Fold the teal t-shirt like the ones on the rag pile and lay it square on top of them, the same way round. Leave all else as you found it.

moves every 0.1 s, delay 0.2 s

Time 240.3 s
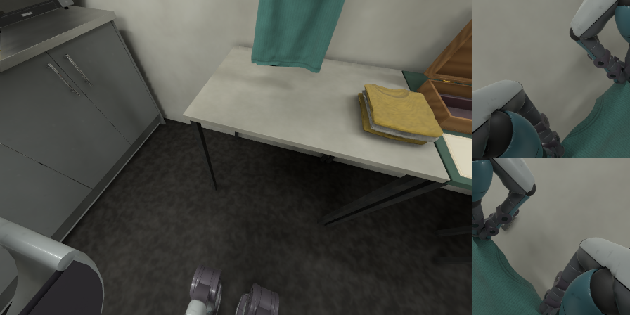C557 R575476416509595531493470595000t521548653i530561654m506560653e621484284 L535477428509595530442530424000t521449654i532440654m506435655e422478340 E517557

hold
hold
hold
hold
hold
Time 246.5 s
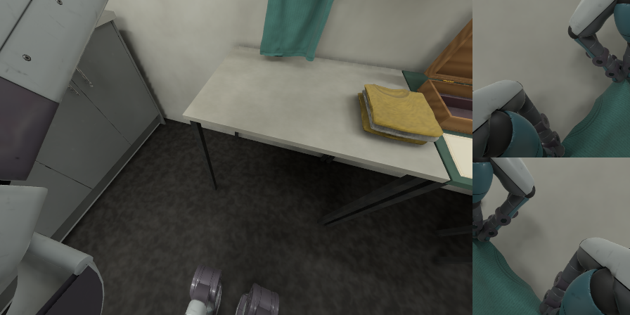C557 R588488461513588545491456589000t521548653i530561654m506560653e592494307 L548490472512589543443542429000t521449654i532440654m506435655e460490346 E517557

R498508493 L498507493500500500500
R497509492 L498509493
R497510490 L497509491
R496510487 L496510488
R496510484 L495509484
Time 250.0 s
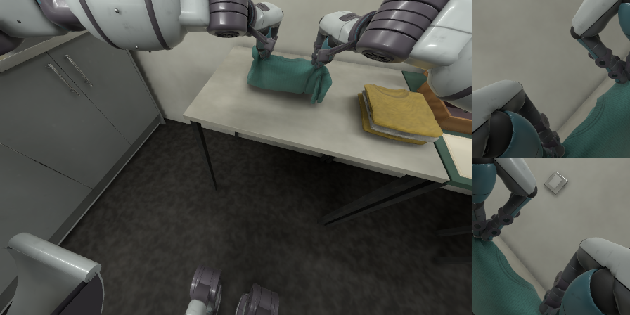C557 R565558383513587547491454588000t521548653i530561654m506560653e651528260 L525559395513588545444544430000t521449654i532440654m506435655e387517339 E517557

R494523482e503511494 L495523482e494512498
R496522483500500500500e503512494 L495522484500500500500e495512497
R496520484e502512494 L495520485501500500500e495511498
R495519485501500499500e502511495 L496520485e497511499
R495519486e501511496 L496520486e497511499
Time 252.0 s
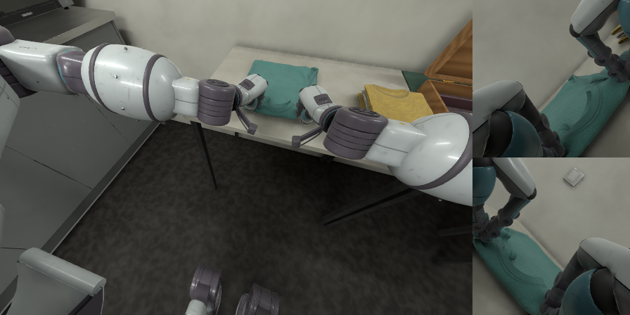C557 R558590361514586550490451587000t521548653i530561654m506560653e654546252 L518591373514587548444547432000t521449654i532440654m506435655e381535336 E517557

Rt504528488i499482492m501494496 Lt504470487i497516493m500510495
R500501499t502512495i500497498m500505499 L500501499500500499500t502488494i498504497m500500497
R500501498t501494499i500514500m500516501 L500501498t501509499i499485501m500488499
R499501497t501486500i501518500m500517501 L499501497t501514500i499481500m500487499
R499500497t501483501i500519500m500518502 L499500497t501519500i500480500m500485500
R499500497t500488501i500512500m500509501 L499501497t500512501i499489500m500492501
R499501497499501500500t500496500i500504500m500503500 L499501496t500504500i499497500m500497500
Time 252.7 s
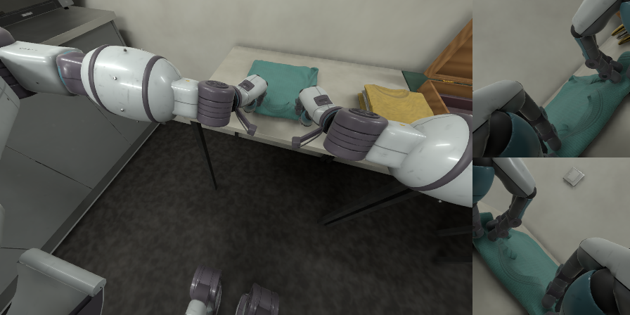C557 R558590360514586550490451587013t521541653i530575654m506576654e654546251 L518591372515587548444547432013t522458653i531426655m506424654e381536335 E517557

R499501496t500501500i500499500 L499502495499500501500
R498501495498500500500 L499501495498500501500m500501500
R498501494497500500500 L499501494498500501500
R498501493497500501500 L498501493497500501500
R497500491496500501500 L497501491496500501500
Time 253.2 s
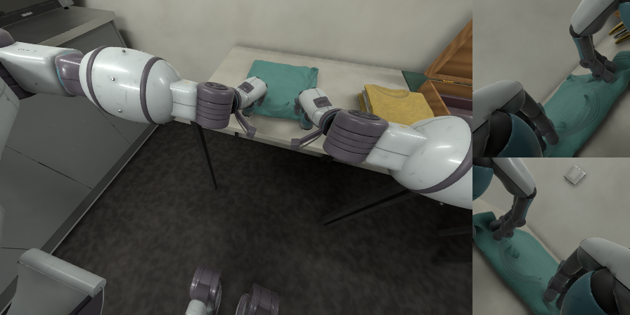C557 R557590358514587548491453588026t521535653i530581655m506581654e654546251 L518591370514587546444546431025t522465653i530419654m506419654e380536335 E517557

R497500488495500501500e502493498 L497500489495500501500e498494500
R496500487495500501500e502492499 L496500487495500501500e498492499
R496499486495500502500 L496498486495500501500
R496496487495500502500 L496496487495500502500
R497491490495500501500 L497492490495500502500
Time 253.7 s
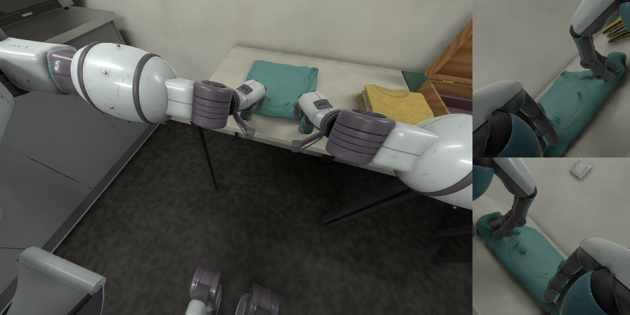C557 R556591352512590541492459591025t521535653i530581655m506581654e654544251 L516592364513591540443540428025t522465653i530419654m506419654e380534335 E517557

R498487493495500501500 L498487493495500502500
R500483497495501502500 L498481497495500501500
R504479500494502502500e501481501 L497478501494498501500e498481500
R509477503493503503500e502479499 L494476507494497501500e496479498
R514477505493503503500e504480495 L491476512493497501500
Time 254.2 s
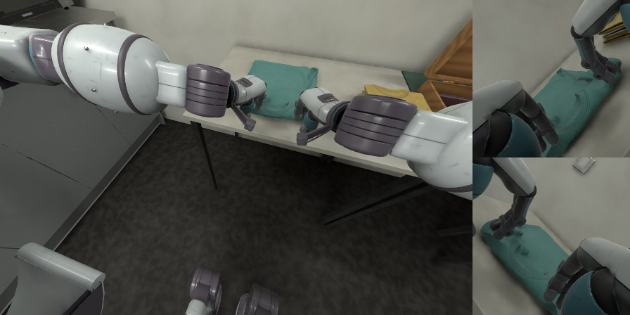C557 R555585348510594534493467594025t521535653i530581655m506581654e655540251 L514586360510594532442532425025t522465653i530419654m506419654e378530334 E517557

R519478506494503503500e504483491 L488477516493497501500
R522477508494503502500 L485477518494497501500
R525479508494503502500 L483477520494497500500
R529480509495503503500 L480479523494497500500
R531481510495503503500 L480480525495497500500
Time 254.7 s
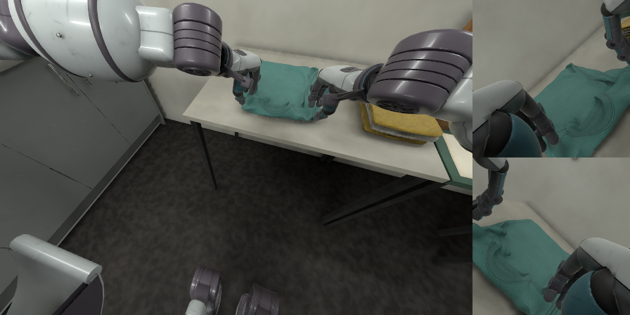C557 R563573350507597522500478597025t521535653i530581655m506581654e657530248 L509574367507597522446522419025t522465653i530419654m506419654e375520331 E517557

R532483510495503502500 L479481525495497501500e488491490
R531484510496502502500 L479483525495498501500e490491491
R531486509496502502500 L478485525496498501500e490493491
R530487509496502501500e502494492 L479486524497498500500e491496492
R528488509497502501500e502493492 L481488522497498500500e494497492
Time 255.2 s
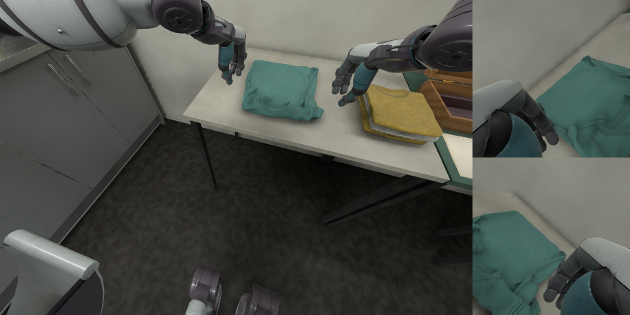C557 R578565355503599514505486599025t521535653i530581655m506581654e659526241 L498565379505599513450514415025t522465653i530419654m506419654e368516326 E517557

R524491508498502501500 L483492519
R521491507499501501500 L486491517498499500500
R516495504498501500500 L489495512
R511496503 L493496509
R506498502 L496498505500499501500
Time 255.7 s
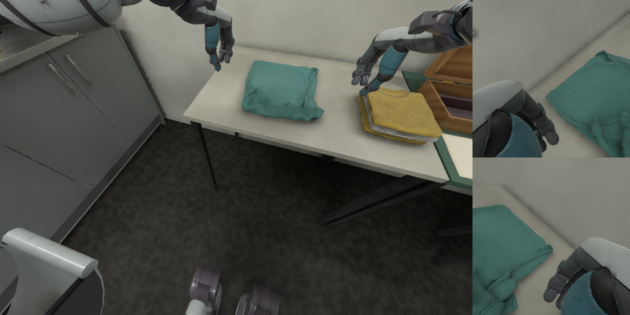C557 R591560358501600509507491599025t521535653i530581655m506581654e661523236 L490560389505600508452510413025t522465653i530419654m506419654e365515322 E517557

R503499501500500500500
R501500500 L500499500500500500500
hold
hold
B501500500
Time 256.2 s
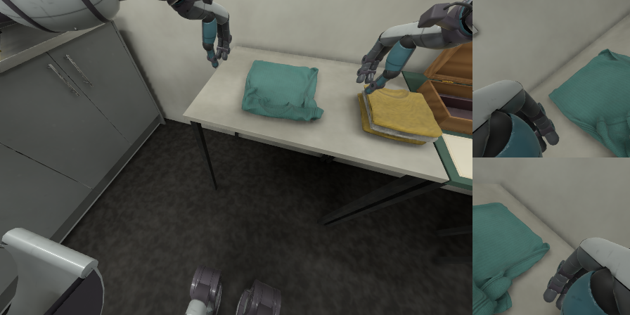C557 R593559359501600508508492599025t521535653i530581655m506581654e661523236 L488559390505600508452509413025t522465653i530419654m506419654e364515322 E517557

B509500500
B522500500
B531500500
B529500501
B516500501
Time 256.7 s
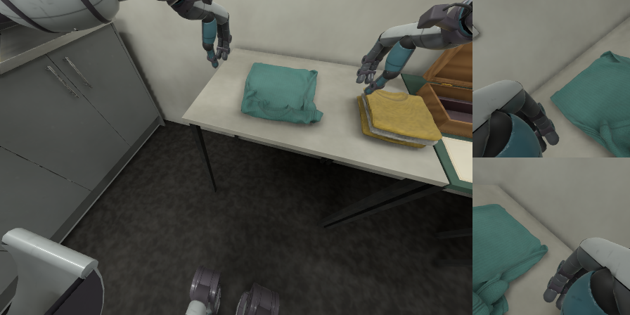C556 R594558359501600509508491599025t521535653i530581655m506581654e661523236 L488558391505599509452510413025t522465653i530419654m506419654e364516322 E517557

hold
hold
hold
hold
hold
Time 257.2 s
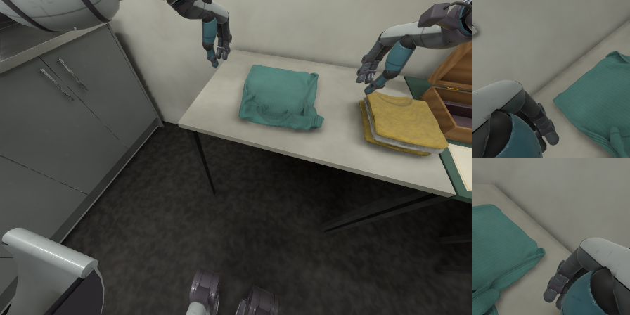C556 R593558359501600509508491599025t521535653i530581655m506581654e661523237 L488558391505600508452510413025t522465653i530419654m506419654e365516323 E517557

hold
hold
hold
hold
hold
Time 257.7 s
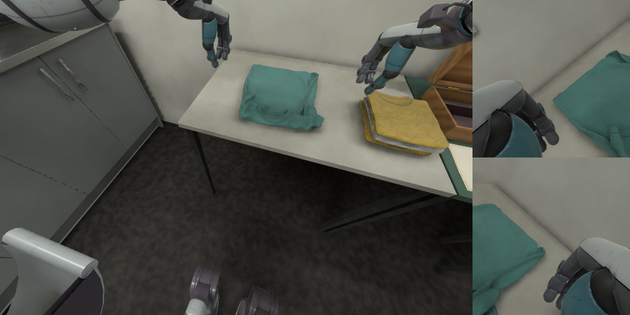C557 R593559359501600508508492599025t521535653i530581655m506581654e661523236 L488559390505600508452509413025t522465653i530419654m506419654e364515322 E517557

R500501510500498500500t500496500i500503500m500503500 L510502496500504500500
R499501518499495500500 L520502490500508501500
R499502525499493500500i500503500 L528503486500510501500
R500503527499493500500 L529504486499511501500
R500503528499493500500 L530505485499512501500e515495511
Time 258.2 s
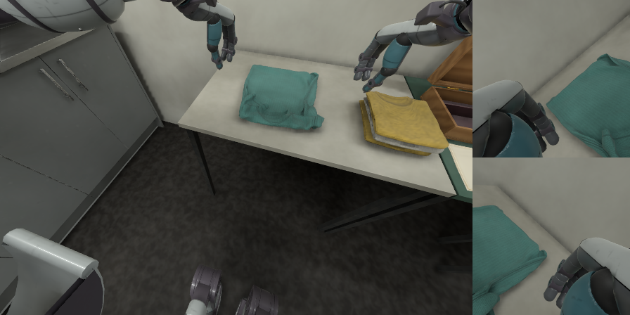C557 R593559363501600507504492600031t521532653i530583655m506583654e660523239 L493560388504600508446509416025t522465653i530419654m506419654e366515324 E517557

R499503528500492500500 L531505484499513501500
R499504529500492500500 L532505483499513501500
R499505530500491500500e491500521 L533506484499514500500
R499505531499491500500 L533506485499515500500
R500505531499491500500 L532507485499515501500e520500514
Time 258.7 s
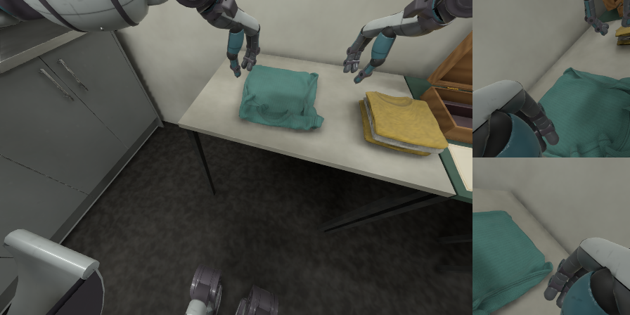C557 R593561378500600506490494599032t521531653i530584655m506584654e656525249 L509562380504600506429507430025t522465653i530419654m506419654e374514330 E517557

R499505531500490500500 L532507485499515501500e522498514
R499506530500490500500 L533507484499516501500e522501514
R500507530500490499500 L532508485499516501500e523503514
R500507529499490499500 L530508486499517501500e523502513
R499508528499489500500 L528510487499517501500
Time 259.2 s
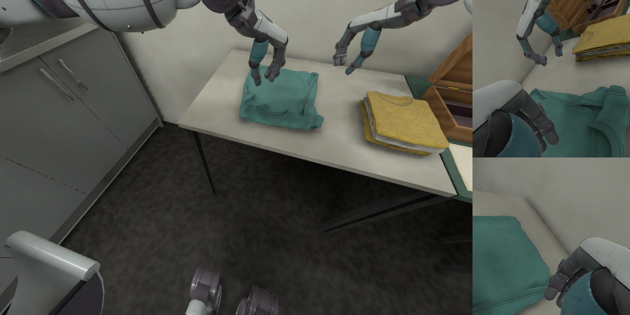C557 R592564393500600504473496596032t521531653i530584655m506584654e650525262 L525565371503600503413504451025t522465653i530419654m506419654e386514338 E517557

R499508528499489500500 L528509488499517500500
R500509526500490500500 L526510489499516500500
R500509525500490500500 L524510490499516501500
R501509523499490499500 L522509491499517501500
R500508522499490499500 L520510492499517501500e522506509
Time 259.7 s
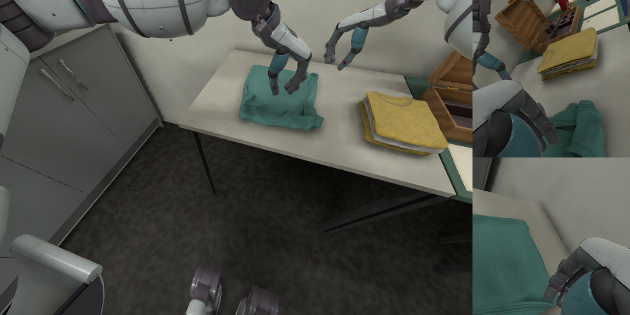C557 R592569407499600502455498589032t521531653i530584655m506584654e641529275 L539571365502600501402502479025t522465653i530419654m506419654e398517344 E517557

R500508521499491499500 L518510494500515501500e520508508
R500509519500491500500 L516510494500513501500e519508507
R501509518500493500500 L515511494499511500500
R501510516500494500500 L514510495500509500500
R500510515500495499500 L512511495500508500500
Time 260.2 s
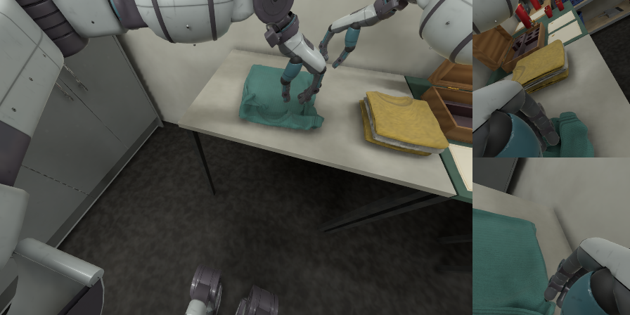C557 R593573417500600500441500580032t521531653i530584655m506584654e631532287 L549576361500600500400500506025t522465653i530419654m506419654e410521349 E517557

R500511514501495499500 L511511497500507500500
R500511512501496500500 L510511498500507500500
R501511511500496500500 L509511497500506500500
R501510510500496500500 L507510498500506500500
R500509509500496499500 L506509499500506499500
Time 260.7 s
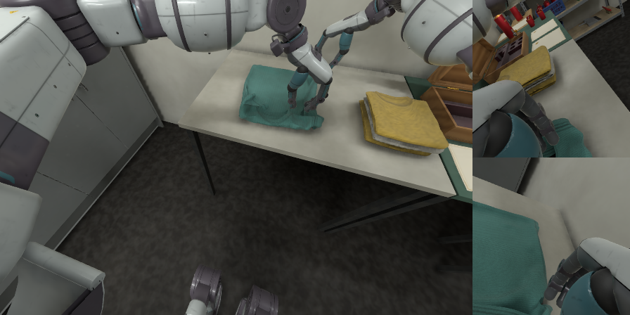C557 R593579424499600500434500575032t521531653i530584655m506584654e622535295 L555581359500600500402500519025t522465653i530419654m506419654e417526351 E517557

R500509507500496499500 L505509500500506499500
R500508506 L504509500500505500500e505504501
R501505503500498500500 L502505500
R501502501
hold
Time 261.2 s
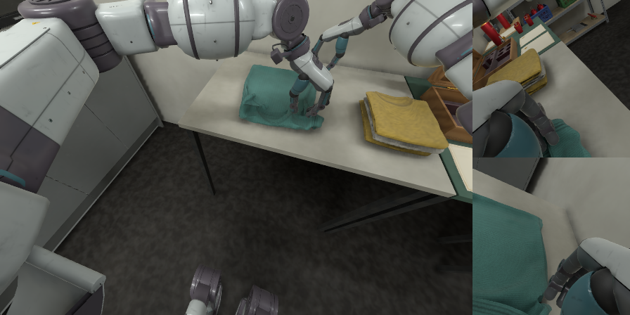C557 R593583428500600499429500571032t521531653i530584655m506584654e615537300 L557586359500600500404500529025t522465653i530419654m506419654e422531352 E517557

R499500500
hold
hold
R501501503500499500500t500502500i500498500m500499500 L500502500
R501503506501497500500t500503500 L500504499
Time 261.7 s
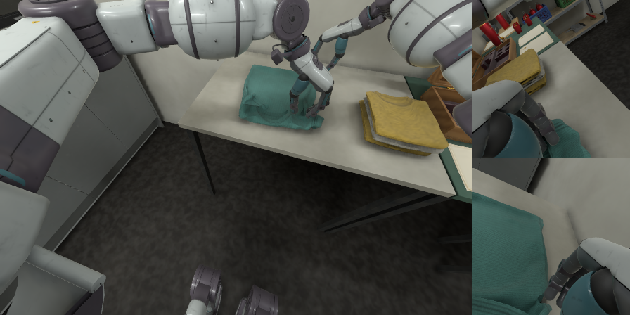C557 R593583428500600500429500570032t521531653i530584655m506584654e614537301 L557586359500600500404500529025t522465653i530419654m506419654e422530352 E517557

R500505508501496500500t501509499i500495499m500498500 L500506499
R500507508500496500500t500501500i500499500m500501500 L500507499
R500507507500495499500t500505499i500496499m500498499 L500507499
R500508504500495499500t500497500i500501500m500499500 L499508499
R500509502i500501500 L499508499
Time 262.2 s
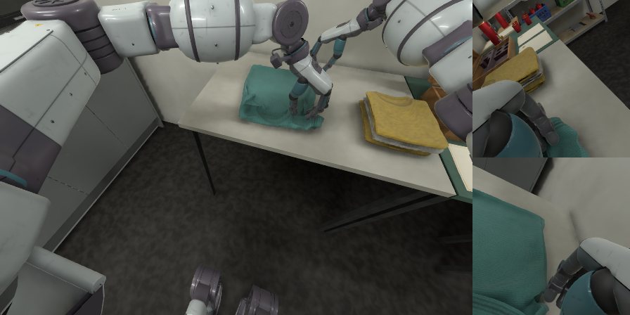C557 R593586431500600500425500566025t522537653i530581654m506583654e608537305 L557588358500600500404500529025t522465653i530419654m506419654e422531352 E517557

R500511501500499500500t500497501 L500508499
R501512500 L500507499
R501512500 L500507499
R500511500 L500507499
R499509500 L500505500
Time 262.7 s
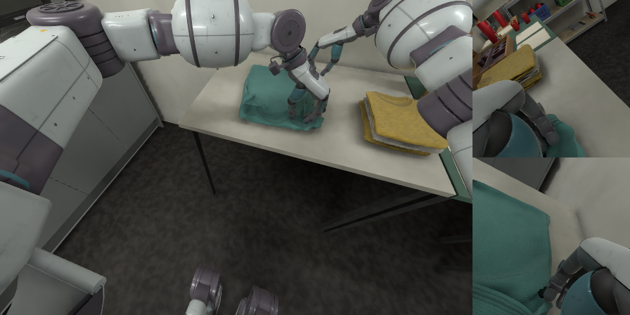C557 R593591432500600500422500563027t521534653i530581654m506582654e602538308 L557592358500600500404500529025t522465653i530419654m506419654e422534352 E517557

L500503500
hold
hold
hold
hold
hold
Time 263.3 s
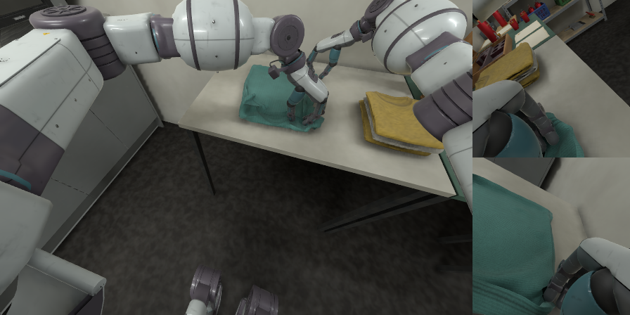C557 R593594432500600500422500563027t521534653i530581654m506582654e602540308 L557594358500600500404500529025t522465653i530419654m506419654e422535352 E517557

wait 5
R500502499t500503500m500499500 L500502499t500498500i500501500m500502500
R500503498t500506500i500496500m500496500 L499503498t500495500i500504500m500505500
hold
Rt500505500m500495500 Lt500495500i500504500m500505500
Rt500505500i500496500m500495500 Lt500496500i500505500m500505500
Lt500496500m500505500
Rt500505500i500496500m500495500 Lt500495500i500505500m500505500
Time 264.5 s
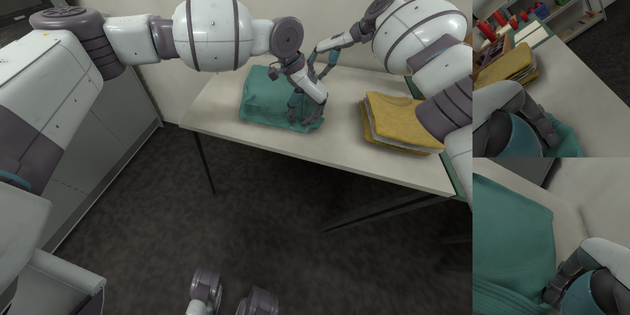C557 R593595431500600500422500563017t522540653i530578654m506578654e603541307 L557595357500600500404500529016t522460653i530423654m506424654e421535352 E517557

Rt500505500i500496500m500495500 Lt500495500i500505500m500505500
Rt500505500i500496500m500495500 Lt500495500i500505500m500505500
Rt500505500i500496500m500495500 Lt500495500i500505500m500505500
Rt500505500i500496500m500495500 Lt500494500i500506500m500506500
Rt500505500i500496500m500495500 Lt500494500i500506500m500506500
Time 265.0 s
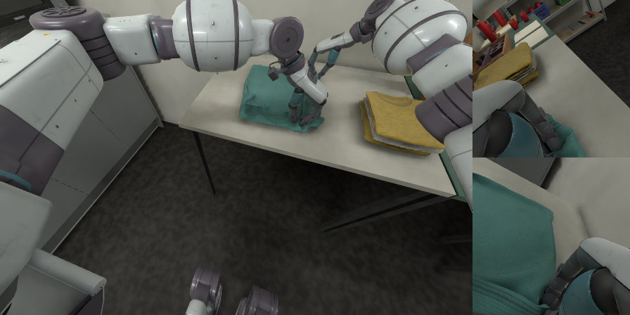C557 R593595431500600500422500563004t522547654i530572654m506570654e603541307 L557595357500600500404500529004t522455654i530430655m506431655e421535352 E517557

Rt500506500i500495500m500495500 Lt500493499i500507499m500506499
Ri500494500m500495500 Lt501490497i500507498m500503498
Ri500493499m500496500 Lt502477492i499515494m501507496
Rt500510497i500492498m500498499 Lt503466486i499522490m501510494
Rt502523492i499485494m500494497 Lt504463484i499525489m501511494
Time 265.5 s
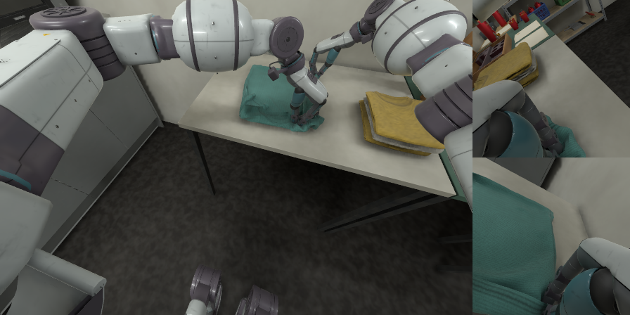C557 R593595431500600500422500563000t522550655i530570656m506563655e603541307 L557595357500600500404500529000t521453655i530434656m506437655e421535352 E517557

Rt503535485i498478490m501491494 Li500525489
Rt504537484i498475489m501490495
Rt505536484
hold
Ri498475489
